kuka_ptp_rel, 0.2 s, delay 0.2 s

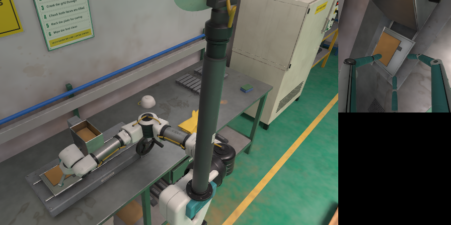R joints 87 -2 -93 91 56 -90 -85, 619 208 177, 49 0 -87, -87 1 -49, 87, tips 0 -51 200, 43 25 200, -43 25 200. Torso joints 407. Base. Camera -315 452 1250, 54 -56 -63, -71 -71 1

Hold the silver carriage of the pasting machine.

PTP_REL {A1 1.03, A2 0.04, A3 1.47, A4 2.12, A5 1.38, A6 -2.13, A7 1.23}
GRIP(139.9)
SET_thumb({thumb_x 0.0, thumb_y -10.5, thumb_z 0.1})
SET_index({index_x 9.9, index_y 5.3, index_z 0.2})
SET_middle({middle_x -10.0, middle_y 5.8, middle_z 0.2})
